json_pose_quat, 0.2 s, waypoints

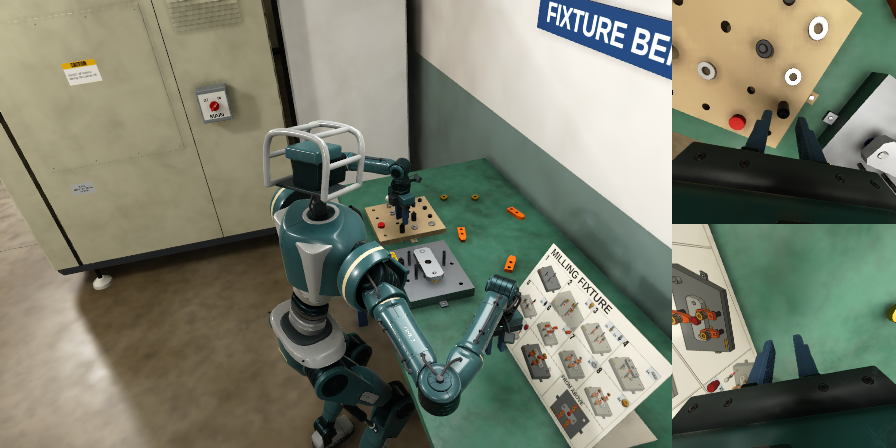R 271 -429 66, -1 0 -100, -95 32 1, 27. L 430 176 83, 0 0 -100, -9 -100 0, 34. Base. Camera -418 -983 1085, 37 73 -57, 85 -51 -11
{"right": {"position": [0.271, -0.429, 0.066], "rotation": [0.002, 0.582, -0.813, -0.002], "gripper": 0.027}, "left": {"position": [0.430, 0.176, 0.083], "rotation": [0.001, 0.999, -0.047, -0.001], "gripper": 0.034}, "base": [0.000, 0.000, 0.000]}

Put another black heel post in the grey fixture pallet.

{"left": {"position": [0.430, 0.177, 0.060], "rotation": [0.001, 0.999, -0.047, -0.002]}}
